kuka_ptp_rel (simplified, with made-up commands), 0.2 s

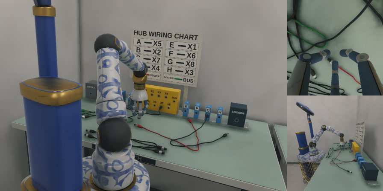R joints -54 37 -41 94 28 57 81, 516 211 51, 5 1 -100, 23 -97 0, 28, tips 0 -22 147, 19 11 146, -19 11 147. Torso joints 472. Base. Camera -480 -447 545, 80 51 -31, 55 -83 6

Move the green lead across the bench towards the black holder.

PTP_REL {A1 0.80, A2 1.13, A3 0.91, A4 0.94, A5 0.93, A6 -1.98, A7 -0.96}
GRIP(29.0)
